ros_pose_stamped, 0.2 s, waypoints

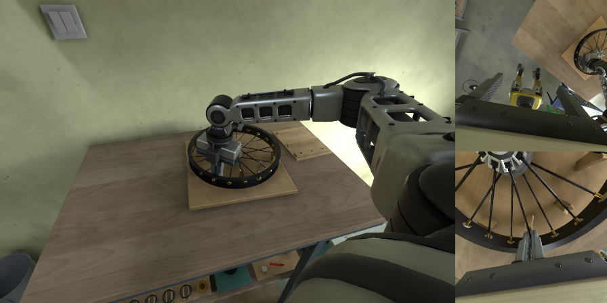R 455 -297 78, 5 7 -100, -89 -44 -8, 4. L 400 48 510, 0 0 -100, 0 -100 0, 110. Base. Head -39 39. Camera 105 -54 506, 60 -49 -63, -63 -77 0
right_pose: {position: {x: 0.4547, y: -0.2972, z: 0.0778}, orientation: {x: -0.849, y: 0.526, z: -0.004, w: 0.044}}
right_gripper: {position: 0.0044}
left_pose: {position: {x: 0.3996, y: 0.0482, z: 0.5097}, orientation: {x: 1.000, y: 0.001, z: 0.000, w: 0.001}}
left_gripper: {position: 0.1100}
base: {forward: 0.0000, left: 0.0000, turn_left: 0.000}
head: {pan: -0.686, tilt: 0.681}

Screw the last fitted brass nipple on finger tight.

right_pose: {position: {x: 0.4543, y: -0.2982, z: 0.0766}, orientation: {x: -0.846, y: 0.483, z: -0.102, w: 0.200}}
right_gripper: {position: 0.0004}
left_pose: {position: {x: 0.4005, y: 0.0479, z: 0.5098}, orientation: {x: 1.000, y: 0.001, z: 0.000, w: 0.000}}
base: {forward: 0.0000, left: 0.0002, turn_left: 0.001}
head: {pan: -0.684, tilt: 0.680}
